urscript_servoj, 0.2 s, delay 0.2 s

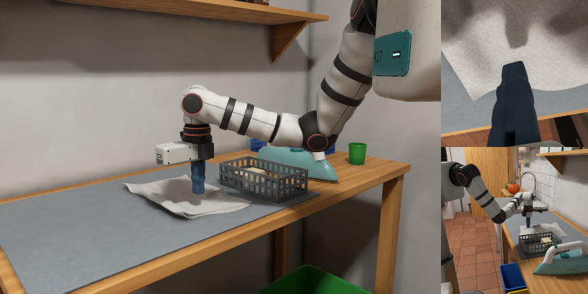R joints 14 25 96 26 -108 -133, 414 -339 49, 1 0 -100, -70 -71 -1, 0. Torso joints 868. Camera 293 469 317, 8 -98 -20, -100 -8 -1
servoj([0.2383, 0.4401, 1.6741, 0.4468, -1.8894, -2.3154])
rq_move(255)
set_torso([0.868])

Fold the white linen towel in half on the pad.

servoj([0.1921, 0.4465, 1.7366, 0.4662, -1.9066, -2.2830])
